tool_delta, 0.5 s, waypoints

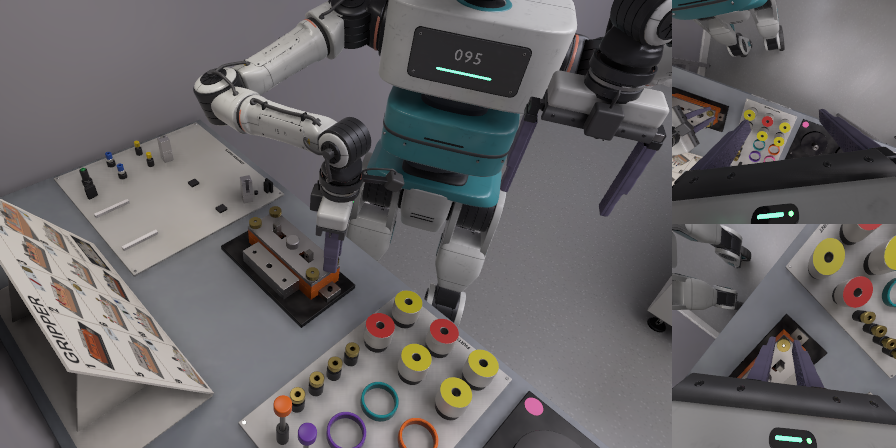R 47 684 596, 0 100 0, -20 0 -98, 32. L 349 439 526, 0 100 0, 96 0 -29, 128. Base. Camera 1613, 5 71 71, 100 -8 0

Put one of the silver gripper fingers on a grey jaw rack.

R440453475500500482500 L500500500 B500500500
